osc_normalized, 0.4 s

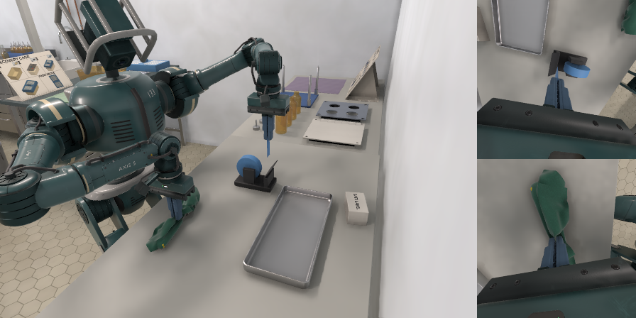R 362 -92 916, 0 0 -100, -96 -26 0, 2. L 459 209 1062, 0 0 -100, -96 -26 0, 2. Base. Camera 933 -485 1440, -57 67 -48, 77 63 -5

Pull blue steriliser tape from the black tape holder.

[0.000, 0.001, -0.027, 0.000, 0.000, 0.000, 0.36, 0.000, 0.000, 0.000, 0.000, 0.000, 0.000, 0.95, 0.000, 0.000, 0.000]
